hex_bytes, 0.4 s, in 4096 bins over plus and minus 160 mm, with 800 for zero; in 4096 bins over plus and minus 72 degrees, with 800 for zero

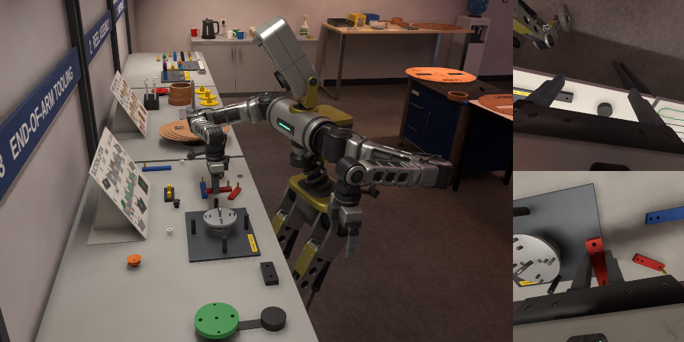R -132 773 1452, 0 100 0, -24 0 97, 23. L 247 689 1012, 0 100 0, 19 0 -98, 110. Base. Camera 877, 1 43 90, 100 -2 0

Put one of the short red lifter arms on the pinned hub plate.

6743D077C805803832FFF800800800800800800000800800800
